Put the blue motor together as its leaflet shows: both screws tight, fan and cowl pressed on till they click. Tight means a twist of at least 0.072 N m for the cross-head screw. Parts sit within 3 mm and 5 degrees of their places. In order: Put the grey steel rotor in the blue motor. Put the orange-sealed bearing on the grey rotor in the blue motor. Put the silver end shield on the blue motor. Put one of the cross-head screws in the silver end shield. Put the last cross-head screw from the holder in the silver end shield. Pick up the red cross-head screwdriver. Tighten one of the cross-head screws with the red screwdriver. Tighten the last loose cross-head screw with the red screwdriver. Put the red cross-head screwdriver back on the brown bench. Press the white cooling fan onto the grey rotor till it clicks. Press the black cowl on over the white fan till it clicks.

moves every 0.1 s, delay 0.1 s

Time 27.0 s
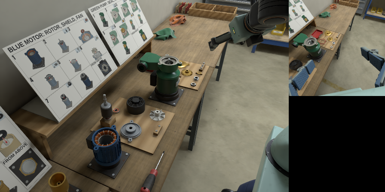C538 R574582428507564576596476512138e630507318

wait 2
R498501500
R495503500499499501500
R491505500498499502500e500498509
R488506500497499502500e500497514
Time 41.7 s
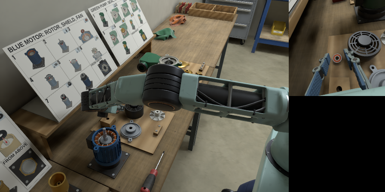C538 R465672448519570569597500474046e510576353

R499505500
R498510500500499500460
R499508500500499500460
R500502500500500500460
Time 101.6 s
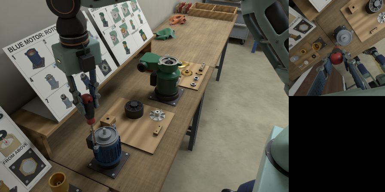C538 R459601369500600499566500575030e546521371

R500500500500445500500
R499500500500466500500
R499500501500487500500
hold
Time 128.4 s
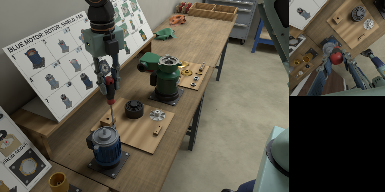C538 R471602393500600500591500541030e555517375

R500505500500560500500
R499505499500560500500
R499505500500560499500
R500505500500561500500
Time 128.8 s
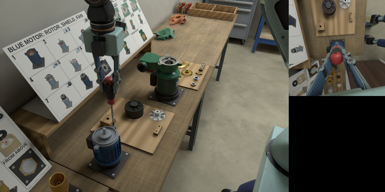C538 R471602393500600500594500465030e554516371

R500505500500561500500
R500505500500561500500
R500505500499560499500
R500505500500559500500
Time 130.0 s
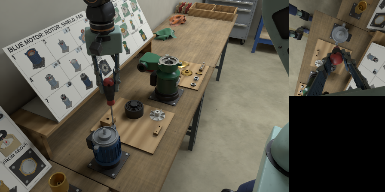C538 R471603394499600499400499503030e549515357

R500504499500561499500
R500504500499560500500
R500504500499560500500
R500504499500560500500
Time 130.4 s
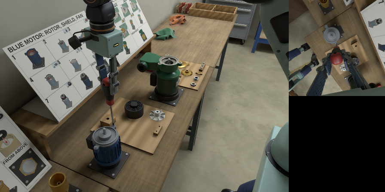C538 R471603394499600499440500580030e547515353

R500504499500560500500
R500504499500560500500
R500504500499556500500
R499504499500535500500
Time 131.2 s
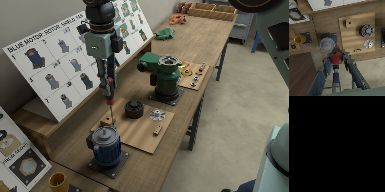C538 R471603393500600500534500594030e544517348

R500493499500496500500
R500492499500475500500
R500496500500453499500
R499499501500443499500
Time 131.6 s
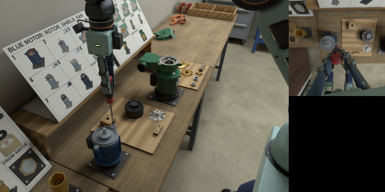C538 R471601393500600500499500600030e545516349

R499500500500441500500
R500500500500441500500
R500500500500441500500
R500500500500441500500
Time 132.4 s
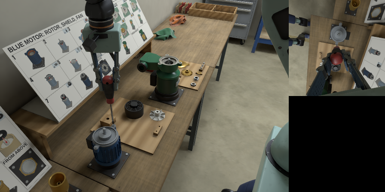C538 R471601393500600500401500487030e549515357

R500500500500441500500
R500500500500441500500
R501500500501441500500
R500501500500441500500
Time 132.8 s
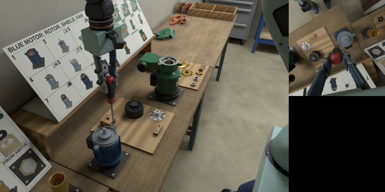C538 R471601393500600499448500415030e551515361

R500500500500440500500
R500500501500440499500
R500500500501441500500
R500500500500441500500
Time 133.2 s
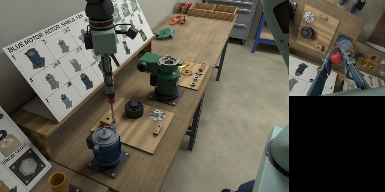C538 R471601393500600499535499406030e552515366

R501500500500441500500
R500500501500440500500
R500500500501440500500
R500500500501441500500
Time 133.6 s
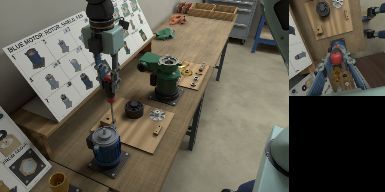C538 R471601394500600499595500468030e554515370

R500500500500440500500
R500500501500441500500
R500500501500440500500
R500500500500440500500
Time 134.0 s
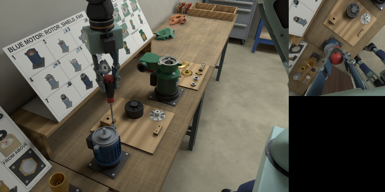C538 R471601394500600499584500554030e555517375

R500500500500444500500
R500500500500466500500
R500500500
R500500500500498500500
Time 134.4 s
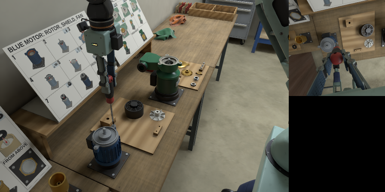C538 R471601394500600499534501594030e556518379

R500500500
hold
R500501500
R500504500
R500508500500504500500
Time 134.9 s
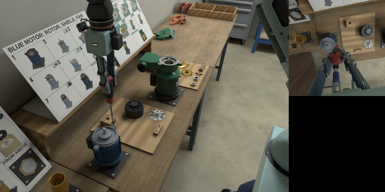C538 R471601394500600499534501594030e556518379

R500507500500525500500
R501505499500547500500
R500505499500557500500
R500505499500560500500
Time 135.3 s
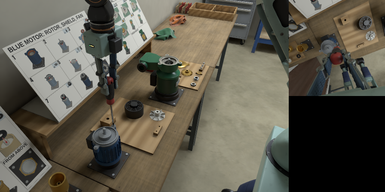C538 R471602394500600499564501576030e556517377

R499505500500560500500
R500505500500561500500
R500505500499561500500
R500505500500560500500
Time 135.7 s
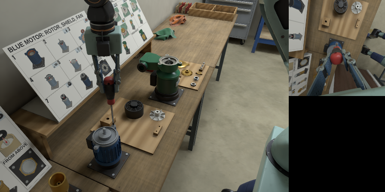C538 R471603393500600500599500486030e554516371

R499505500500560500500
R499505500500560500500
R499505500500560500500
R500505500500561500500
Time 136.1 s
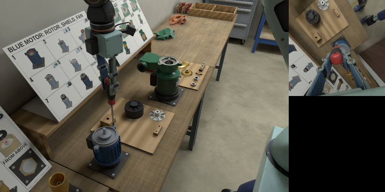C538 R471603393500600499551500414030e552515366

R500505500500560500500
R500505501500560500500
R500504501500561500500
R500504501500560500500
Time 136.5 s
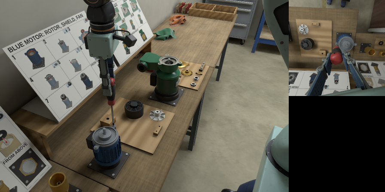C538 R471603393500600499475499403030e551515363

R500504500500561500500
R500504500500560500500
R500504500500560500500
R500504500500560500500
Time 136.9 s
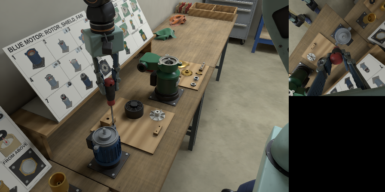C538 R471603393499600499408499460030e549515359

R500504500500561500500
R500504500500561500500
R500504500500560500500
R500504500500560500500
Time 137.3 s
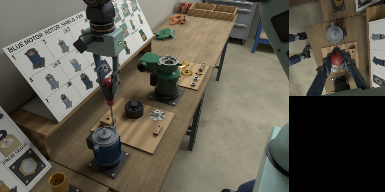C538 R471603393499600500412500547030e547515354

R500504500500560500500
R500504500500560500500
R500504500500560500500
R500504500500556500500
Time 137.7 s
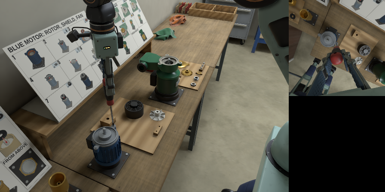C538 R471603394500600500481500598030e545516350

R500504500500535500500
R499504500500513500500
hold
hold
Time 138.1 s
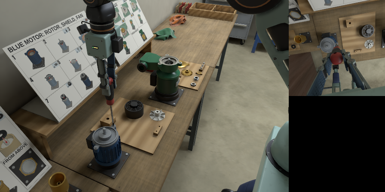C538 R471603394500600499534501594030e543517347

R500498499
R500493499500496500500
R500492499500475500500
R500496500500453500500
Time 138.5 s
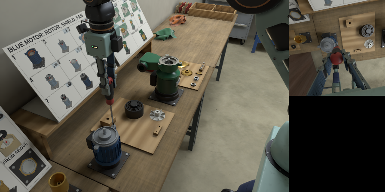C538 R471602393500600499533500595030e544517347

R500499500500443499500
R500500500501441500500
R500500500500441500500
R501500501500440500500
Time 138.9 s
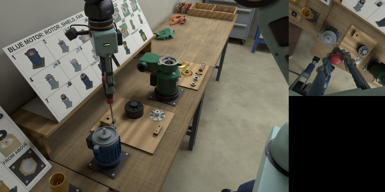C538 R471601393500600500456500590030e546515351

R500500501500441500500
R500499500500441500500
R500499500500441499500
R500500500500440499500
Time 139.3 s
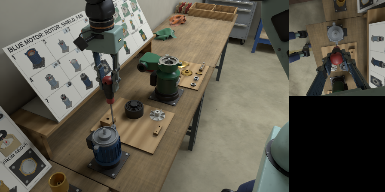C538 R471601393500600499402500521030e548515356

R500501500500441500500
R500500500500441500500
R501500500500441500500
R500500500500441500500
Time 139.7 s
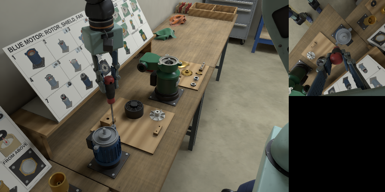C538 R471601393500600499423500437030e550515360

R500500500501440500500
R500500500501440500500
R500500500500440500500
R500500501500440499500
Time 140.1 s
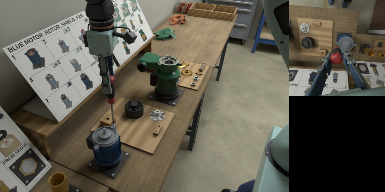C538 R471601393500600500513500401030e552515365

R500500501501441499500
R500500500500440500500
R500500500500440500500
R500500500500441500500
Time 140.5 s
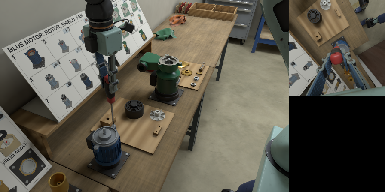C538 R471601394500600499586499448030e554515370

R500500500500441500500
R500500500500441500500
R500501500500440500500
R500501500501440500500
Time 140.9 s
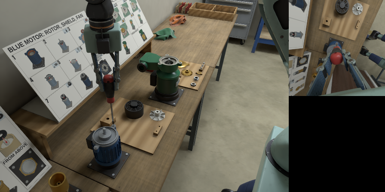C538 R471601394500600499597500524030e555516373

R500500500501440500500
R500500500500445500500
R500500501500466500500
hold
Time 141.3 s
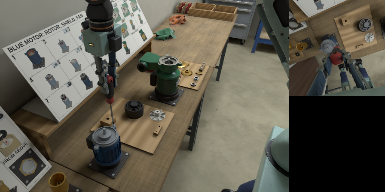C538 R471601394500600500544500590030e556518378

R500499499500498500500
hold
hold
R500501499
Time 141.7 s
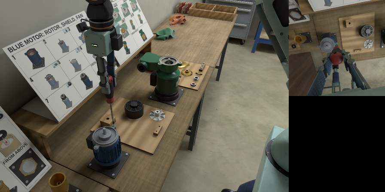C538 R471601394500600500533500594030e556518379

R500502498
R500505499
R500506500500503500500
R500505500499522500500
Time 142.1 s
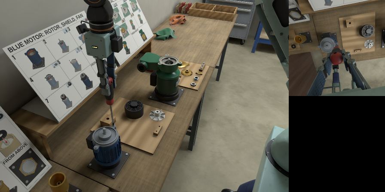C538 R471603393500600500535500594030e556518379

R500505500499542500500
R500505499499551500500
R500505499500554500500
R500505500499554500500
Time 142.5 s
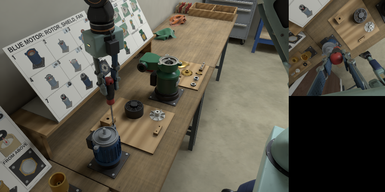C538 R471603394500600500582500557030e555517376

R500505500499550500500
R500505500499532500500
hold
hold
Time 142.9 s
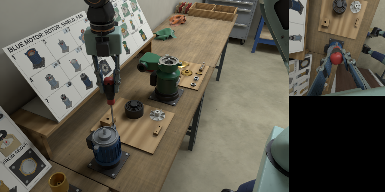C538 R471603393500600500600500504030e554516372

hold
R500504500500525500500
R500504499499545500500
R500504499500534500500
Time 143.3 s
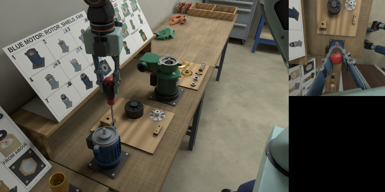C538 R471603393500600500598500480030e554516371

R500504500500513500500
hold
hold
R500498500499500499500
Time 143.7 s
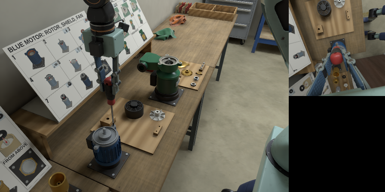C538 R471603393500600500592500461030e554515369

R501492500500498499500
R512490496
R524495492503500499500
R535512488506501498500
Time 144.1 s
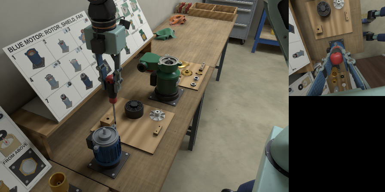C538 R474600392500600501593500463030e555514368

R542526485507501497500
R545534485508500496500
R545538485509500495500
R542541485510501495500
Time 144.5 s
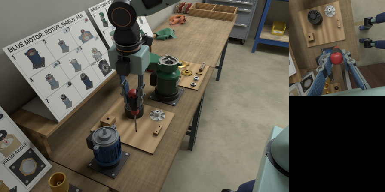C538 R493612386505599513593501462030e566506360

R540542486509501495500
R535541488507501496500
R528539490506500497500
R516532494
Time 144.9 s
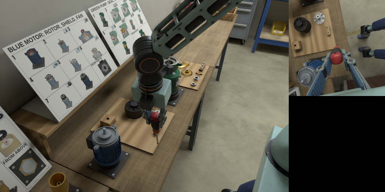C538 R509631381511596526592500461030e567505355

R506524497501500499500
R500515497501501499500
R498510494
R494508487503500499500
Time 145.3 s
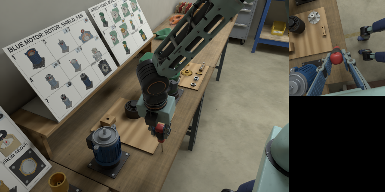C538 R511640379513595529592500461031e560508355

R491512479504500498500
R488518473505500497500
R488522470506500497500
R488528470508500497500
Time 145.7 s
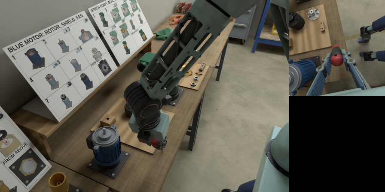C538 R507645370516592537592500461031e553511351

R488533470508500496500
R489536473508499496500
R491538477508499497500
R493537483507500498500
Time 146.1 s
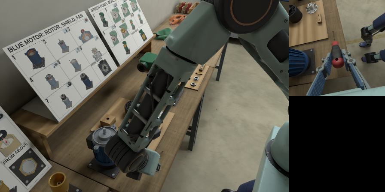C538 R503659358522584550592499461031e535524341

R494534487506500498500
R496527492504500498500
R498521495502500499500
R499514497501500500500
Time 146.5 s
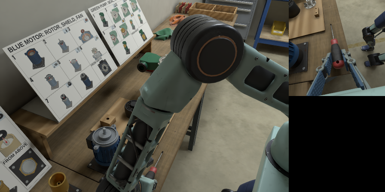C538 R501672353526577558592499461031e522540332

R500509498
R500505499500500501500
hold
R500502500498500500500
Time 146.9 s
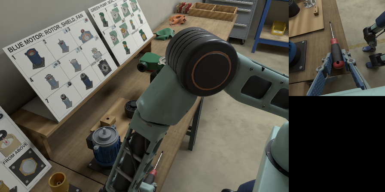C538 R500675352525575561592501461031e520545329

R500502500
hold
R500502500498500501521
hold
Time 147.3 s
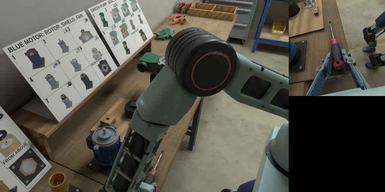C538 R500675352526576560592500461031e520545329

hold
R500500501499500500500
R500500500
hold
